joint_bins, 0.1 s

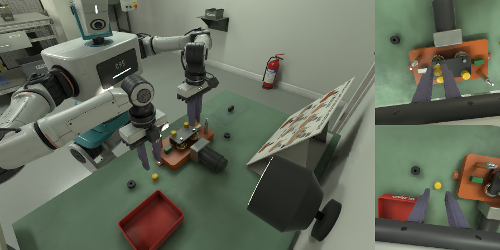R joints 97 50 -84 114 -82 99 -99, 409 -209 98, 0 0 -100, 29 96 0, 36. L joints 99 14 -84 87 -82 98 57, 454 17 120, 0 -1 -100, -29 -96 1, 21. Torso joints 238. Base. Camera 692 -508 575, -35 69 -64, 89 45 -1

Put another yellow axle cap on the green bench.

130 127 129 127 130 130 129 71 129 134 129 128 129 130 123 1 128 128 128 128
